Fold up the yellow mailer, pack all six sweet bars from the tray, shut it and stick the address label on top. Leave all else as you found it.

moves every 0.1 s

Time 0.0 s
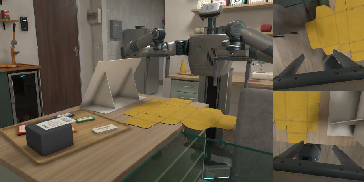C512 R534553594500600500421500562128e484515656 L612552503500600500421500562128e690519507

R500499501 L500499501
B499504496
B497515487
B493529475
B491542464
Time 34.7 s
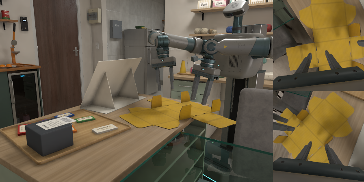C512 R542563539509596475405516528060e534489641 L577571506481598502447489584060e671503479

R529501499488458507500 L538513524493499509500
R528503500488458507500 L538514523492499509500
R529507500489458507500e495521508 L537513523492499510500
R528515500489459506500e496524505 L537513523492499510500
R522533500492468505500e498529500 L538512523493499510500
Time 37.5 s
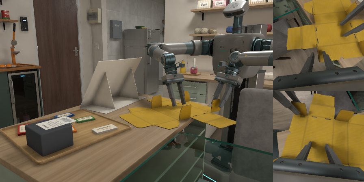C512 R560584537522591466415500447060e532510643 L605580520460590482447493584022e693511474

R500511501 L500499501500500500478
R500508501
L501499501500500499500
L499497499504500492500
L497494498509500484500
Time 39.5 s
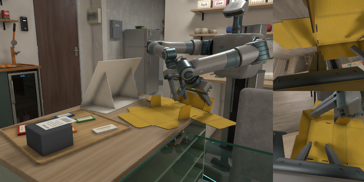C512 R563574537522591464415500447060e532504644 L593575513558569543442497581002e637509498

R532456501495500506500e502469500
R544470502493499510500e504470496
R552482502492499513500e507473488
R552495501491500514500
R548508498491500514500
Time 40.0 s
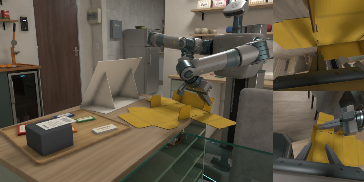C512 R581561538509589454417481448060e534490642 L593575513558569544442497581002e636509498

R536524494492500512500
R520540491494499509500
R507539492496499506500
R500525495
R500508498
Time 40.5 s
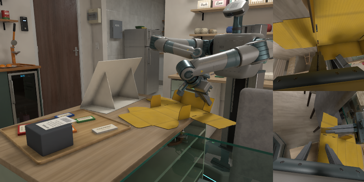C512 R590573535498585447421466450060e537498632 L593575513558569544442497581002e636509498

hold
hold
R500500501500500500460
R498500502499500501460
R497500503499500502460
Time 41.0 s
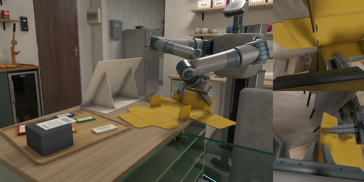C512 R590574534497584446421465450020e537499632 L593575513558569544442497581002e636509498

R497499503499500502480
hold
hold
R500500502
hold
R500500502
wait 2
R500502502 L502503500499500500538
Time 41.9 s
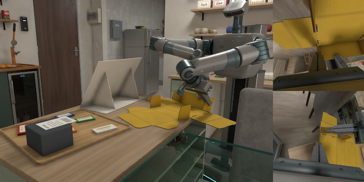C512 R589574535496583445422463450003e536499633 L593575513557569544442497581002e636509498

R500504502
L502502500
L499498499498501503500
R498504501504500496500e501502499 L487488491493503517500e513469489
R496503499506500492500e500495502 L474477484487507532500e532448478
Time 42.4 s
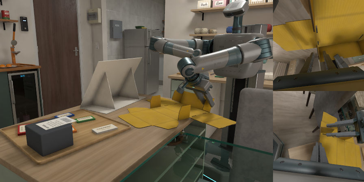C512 R589574535498584446421465449003e536499633 L591574511551577539444495583040e638507497

R493502498510500487500 L464469478485513543500e544444473
R491502497512500483500 L460470480486520544500e544462476
R490502496514501480500 L460476484489531537500
R490502496513501480500 L462485490491541527500
R494502501510501486500 L465492494492548519500
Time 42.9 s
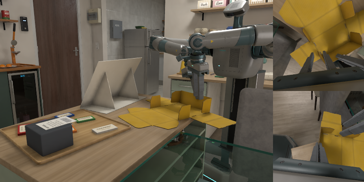C512 R586573533518589459416492446003e535498635 L576564504512598513481489598040e652490489

R499503508505501493500 L467495496492551514500e488498508
R505503517502502498500 L468496498491552513500e487498508
R508503522501503499500 L468498500491552513500e490501506
R508504522 L469509503491551512500e493509503
R507505517502502498500 L470523507492549511500e495518501
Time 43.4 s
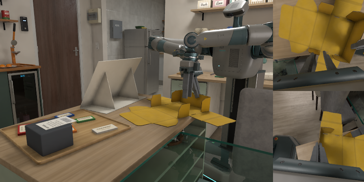C512 R586573539521590461415498448003e534498639 L560565503494600496562507578040e648490491

R504507511502502498500 L475543512493541510500e494527500
R503510506 L482556516495531508500
L491545514497519505500
L496524509
R502510504 L499506503
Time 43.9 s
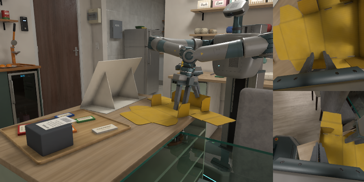C512 R587573540521589461414498449003e533498640 L554582507484598494585517550040e646500491

hold
hold
hold
hold
L500499501500500500540
L501499501500500500540
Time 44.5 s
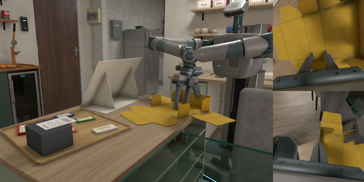C512 R587573540521589460414498449003e533498640 L554582507483598494585517550048e647501491

L501499501500500500540
L500499500500500500514
hold
hold
L505501491500499500500
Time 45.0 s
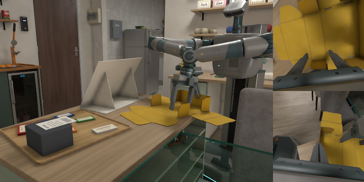C512 R587573540521589460414498449003e533498640 L554582507483598495585517550092e647501491

L512503474499498500500
L516504468500497500500
L513503478500498500500
L510502494
L510501504
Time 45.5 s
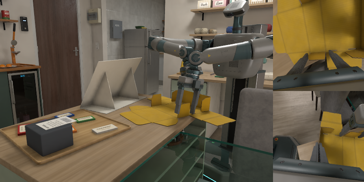C512 R587573540521589460414498449003e533498640 L559583499483598494584517552092e652502487

L511496507500500499500
L511488507501500498500e503491499
L513481509503500495500
L517475511504500493500
L521472513504500492500
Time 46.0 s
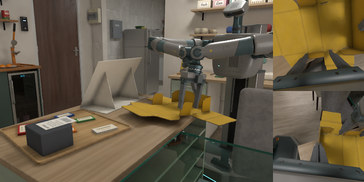C512 R587574540522590461414499448003e533499640 L564576502488599497584512553095e655498486

L526474516505500492500
L530479518505500491500
L532486520506501491500e506491498
L531493520505501491500
L529499518505500491500
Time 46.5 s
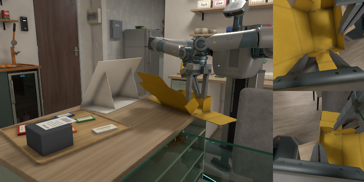C512 R588574540523590462415500448003e533499640 L575567509496600502585502553094e659492485

L525504515504500492500
R499508501501502500500 L521507511
L515509508
hold
hold
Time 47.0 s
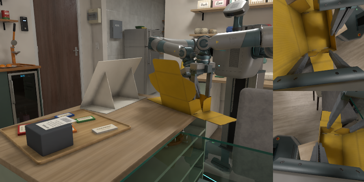C512 R588574540523590462415499448003e533499640 L581567513500600504585498553092e661492484

hold
hold
L505512505501497499474
L507515508499496502500
L508515508499496501500
L505509505500498500500
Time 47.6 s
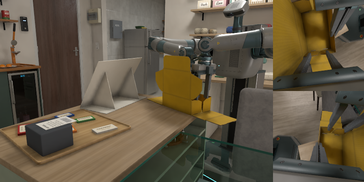C512 R588574540523589462415499448003e533499640 L582569514496600502583502556065e663492483

L503508503
hold
hold
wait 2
R499508501501502500540
R499508501501502500540
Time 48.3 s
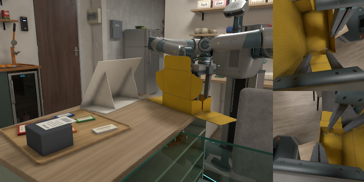C512 R588574540523589462415500448003e533499640 L582569514497600502583501556065e663492483

R499507500501502500540
R500500500500501500525
hold
R500499501
R499486501500501500500
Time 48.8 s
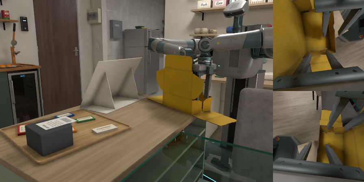C512 R587576541523590462414500449061e533500640 L583569514498600502583501556066e663492483

R499463502
R490451511503509499500e499468513
R475460528507521497500e496466527
R460477543511532496500e493472539
R452491553512538495500e492480546
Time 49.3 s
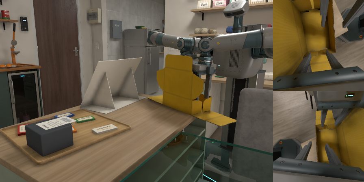C512 R580562548517592464405505468061e532488648 L583569514498600502583501556066e663492483

R450497556513541494500e493485547
R450499557513542494500e495486546
R449501557514542494500e497489543
R449502557514542495500e498492540
R448510553514541495500e499497532
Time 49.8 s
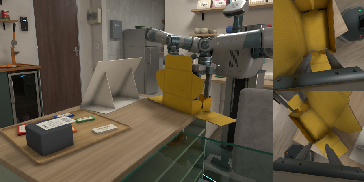C512 R557561572506597475406514531061e529482669 L583569514498600502583501556066e663492483

R448520547514540494500
R448532538513539494500
R449541530512536495500
R459538521510528497500
R476524511506516499500
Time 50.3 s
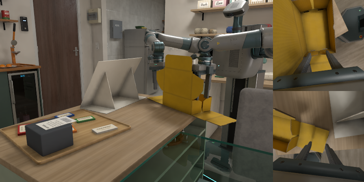C512 R537572587505599490436511576061e528488676 L583569514498600502583501556066e663492483

hold
R499501501
hold
hold
R500500500
hold
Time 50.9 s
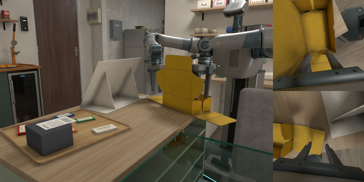C512 R533577589504600493444508582061e528489676 L583569514498600502583501556066e663492483

R500501498
hold
hold
hold
hold
R502506500500501500500 L499508505
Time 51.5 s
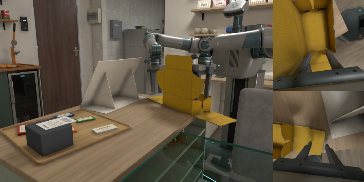C512 R533577588504600493443508582061e528489675 L583569514498600502583501556066e663492483

R503512500e499505497 L497508508
R504518501e499507495 L495508511
R504519501 L495508512
R503520501
R502519499 L500508506
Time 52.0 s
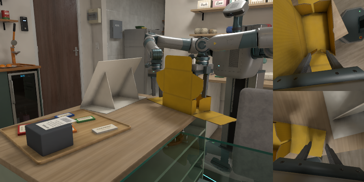C512 R534585589504600494444508583061e527492674 L580569517498600502583500556066e660492484

R502514498
R503507496
R504502495
R506501493500500500500
R506500493
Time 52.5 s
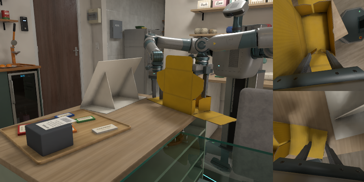C512 R534587588504600494444507583061e527493672 L580569518498600502583500556066e660492484

R504497495
R503494497
R502490498
R500492501
R498496504
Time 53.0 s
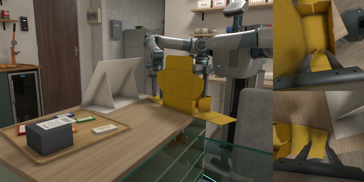C512 R535585587504600494444507583061e527492672 L580569518498600502583500556066e660492484

R498502505
R499506503
R502505497
R505501493e500500491
R506491492498500499500e501495495
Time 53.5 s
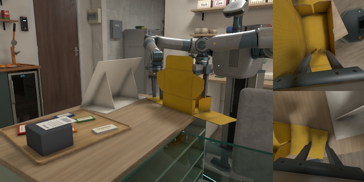C512 R535587587504600494444507583061e527494672 L580569518498600502583500556066e660492484

R506482493495500497500
R507473490492500495500
R510467486491500494500
R513466480490500494500
R516468476491500494500
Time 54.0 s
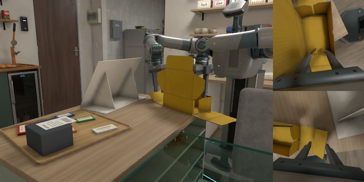C512 R538575583510598484446519582062e528490676 L580569518498600502583501556066e660492484

R519474472492500495500
R520480470494500496500e501495484
R517492475
R513504482500500500500
R507519492504500502500
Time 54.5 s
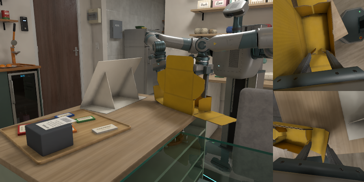C512 R545570573514597479446525581061e528489671 L580569518498600502583501556066e660492484

R502529497507500504500
R501536500508500506500
R501537499509500506500
R502536498508500505500e502511471
R502526496506500504500e503507474
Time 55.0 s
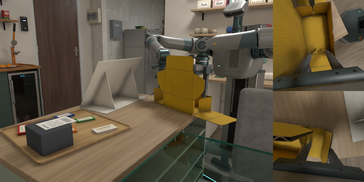C512 R545585572507599491445511583061e529492660 L580569518498600502583500556066e660492484

R504512495e503502481
R505505494
R504497494498500500500
R503492496496500498500
R502484497492500495500
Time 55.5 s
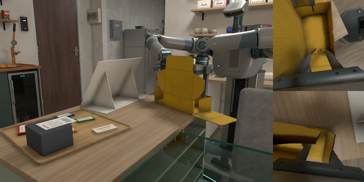C512 R546586570506599490445512583061e529492656 L580569518498600502583501556066e660492484

R502477498489500492500
R504470495485500490500
R506466491483500489500
R509466486484500490500
R512469482488500492500e499502511
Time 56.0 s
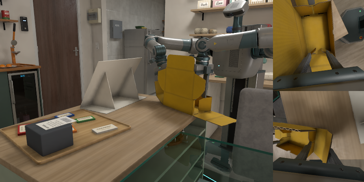C512 R549573566520593469449537577061e527495670 L581569518498600502583501556066e660492484

R516477476493499495500e501496492
R519484472
R519492472
R516497476
R510499485
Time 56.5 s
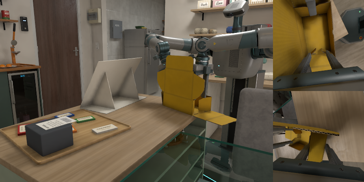C512 R556567556523591466449542575061e528493663 L580569518498600502583501556066e660492484

R504500495500501500497
R494498512501500501496
R484493528503500503500
R477480544503500503503
R475468554e500485551
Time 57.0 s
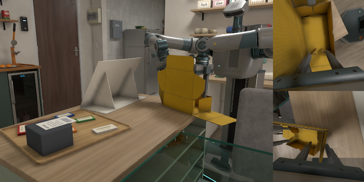C512 R552565563521592468448538577061e528491668 L580569518498600502583501556066e660492484

R474464564501500500500e503484563
R474469569500500499500
R475490567496500496500
R478510558492500494500
R485517538493500494500
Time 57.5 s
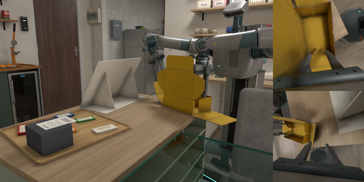C512 R539557592524589462450545574061e530491699 L580569518498600502583501556066e660492484

hold
hold
hold
R501500500
hold
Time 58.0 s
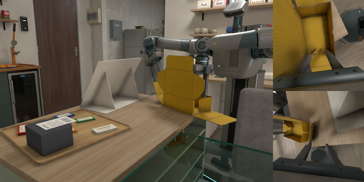C512 R538559595526588461451547573061e531495705 L580569518498600502583500556066e660492484

hold
R501508499497499498500 L502507499500500500507
R502516497494499497500 L503507498
R502523496492500495500 L504507496
R504523493491500494500 L504508496
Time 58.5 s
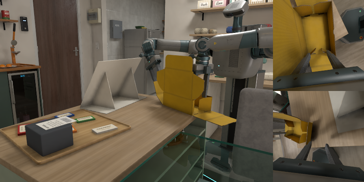C512 R538565594530584455453554570061e531499707 L581569518497600502583501556073e661492484

R512520481489500493500e499521500
R522516466487500492500e496522489 Le499503500
R530511454488500492500e493519476 L503508497
R533506450490500493500
R531503453
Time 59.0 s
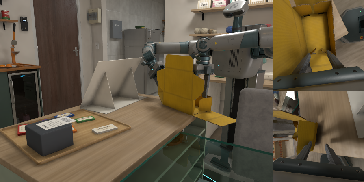C512 R548571578539572443460569560061e529508702 L581569517497600502583502556072e661492484

R528501459
R520496468503500503500
R513491475508500506500
R509490479514500509500e496463452
R507492479517500511500e499456443
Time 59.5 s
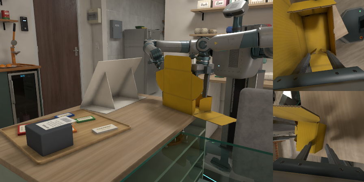C512 R556568566535579449456561566060e527503686 L581569517497600502583501556073e661492484

R507496478520500513500e503454435
R506500479521500514500
R508504480522500515500 L502508499501500499500
R509508483523500516500
R508510487523500516500
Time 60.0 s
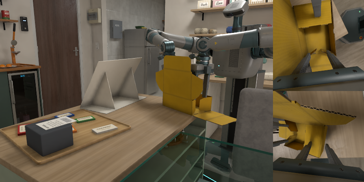C512 R559569558515596478446527579060e531485656 L581569517497600503583501556072e661492484

R505511492521500514500
R501512499518500512500
R497510506514500510500
R493508512509500506500e507494486
R491504515504500503500
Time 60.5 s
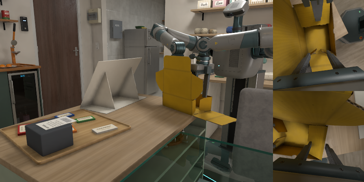C512 R559574558501600499444501583061e538479637 L581569517497600503583501556072e661492484

R492502513
hold
hold
hold
hold
R499500501501500500460
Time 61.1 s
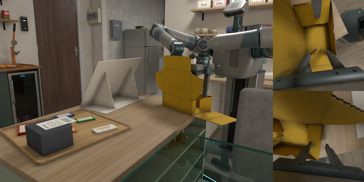C512 R557574561500600499444500583061e538478639 L581569517497600503583501556072e661492484

R499500501501500500460
R500500501500500500460
R500501502500500500468
hold
hold
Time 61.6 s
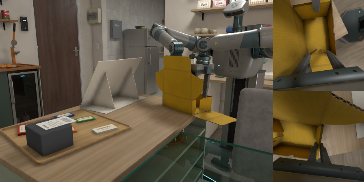C512 R557574561500600499444501583013e538478639 L581569517497600503583501556072e661492484

hold
hold
L504492498500495499488
L506477497500490499500
L506470496501480499500
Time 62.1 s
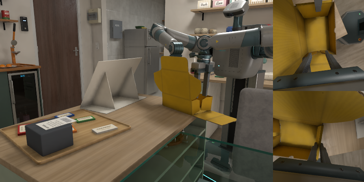C512 R557574560501600499444501583013e537478640 L582567516498600503580500560060e662490484

R499500502501500501500 L508476495502473499500e508486499
R496500505 L509488494502468499500
R491500508501499501500 L509494494502466499500
R482500515501498501500 L509498495502465499500
R473500522501497501500 L507500495502465499500
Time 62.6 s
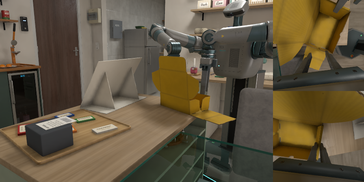C512 R553574563501600499442501582013e536478642 L586560513497600505540497592060e667486482

R468500527501496501500 L504503496502466498500e503499499
R466500528501496501500 L502505497502466498500
R466500528501496501500e493503525 L500506498502466499500
R465500527501497501500e494502525 L500508498502466499500
R466500527501497501500 L499510498502466499500
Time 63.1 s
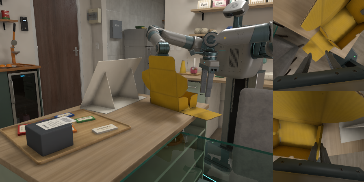C512 R538574575501600499438501578013e532480655 L586563512496600506488493599060e669486482

R467500526501497501500 L497512498502465499500
R474500522501497501500 L496514499502465499500
R482501516 L496517499501466499500e495505501
R491503509 L496525500501471499500e493509501
R496506504 L498532499501477499500e494513500
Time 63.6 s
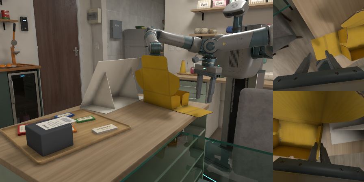C512 R529574582501600499435502576012e530482664 L584571511495600506442492581060e668488482

R499507501 L499526500501486500500
hold
L499504500
hold
hold
